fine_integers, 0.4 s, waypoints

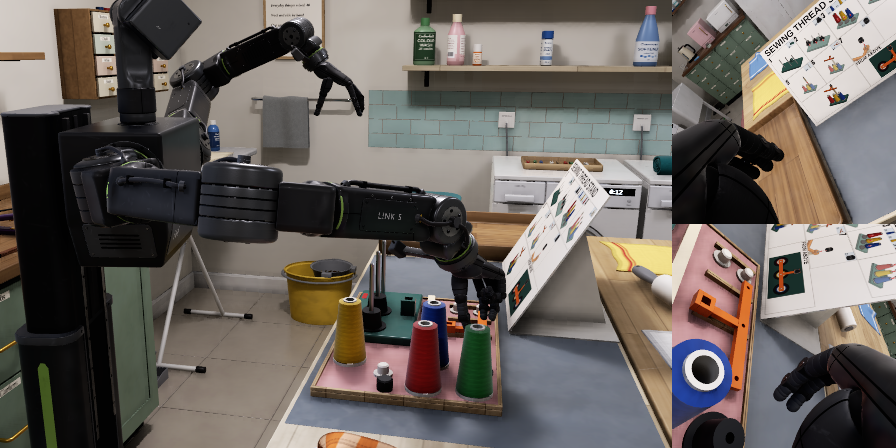R 625 -200 103, 16 -13 -98, 64 76 0, 47, tips 13 9 104, 20 69 105, 5 70 105, -8 34 55, -18 33 50. L 393 411 366, 0 0 -100, -100 0 0, 81, tips 13 10 103, 18 -89 104, 3 -90 105, -11 -90 102, -24 -88 86. Base. Camera 436 -1170 500, -3 97 -25, 100 3 0
62508,-20016,10255,10124,27697,-982,4747,1255,926,10437,1983,6907,10548,516,6958,10524,-813,3403,5537,-1818,3294,4976,39267,41147,36587,22217,-22185,6,8060,1263,1037,10329,1775,-8906,10425,335,-8956,10524,-1055,-9011,10210,-2367,-8788,8574,0,0,0

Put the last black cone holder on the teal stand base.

62411,-19941,4308,10073,27590,-1138,4772,1258,900,10438,1989,7011,10547,515,6974,10527,-814,3405,5550,-1803,3298,4977,39246,41173,36581,22219,-22187,-11,8060,1262,1036,10329,1775,-8906,10425,335,-8956,10524,-1056,-9011,10210,-2367,-8788,8574,-9,-2,0
